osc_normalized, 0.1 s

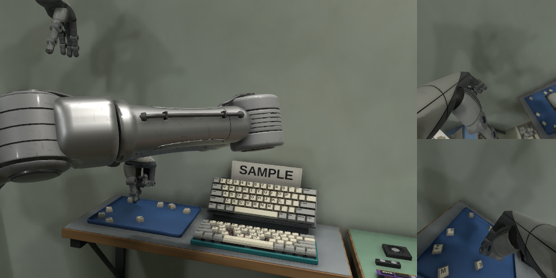R 591 -268 64, -1 -2 -100, 97 -24 -1, 0, tips 17 43 135, 18 56 136, 7 48 76, -11 44 68. L 584 -67 441, 0 0 -100, -100 0 0, 104, tips 9 10 133, 25 -112 135, 6 -113 135, -11 -113 131. Base. Camera -398 -495 407, 98 4 -17, 5 -100 6

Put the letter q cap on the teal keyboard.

[0.040, 0.098, -0.018, -0.001, -0.006, 0.212, 1.00, 0.000, 0.000, 0.000, 0.000, 0.000, 0.000, 0.000, 0.000, 0.000, 0.000, 0.000, 0.000, 0.000, 0.000, 0.000, 0.000, 0.000, 0.000, -1.00, 0.000, 0.000, 0.000, 0.000, 0.000, 0.000, 0.000, 0.000, 0.000, 0.000, 0.000, 0.000, 0.000, 0.000, 0.000]
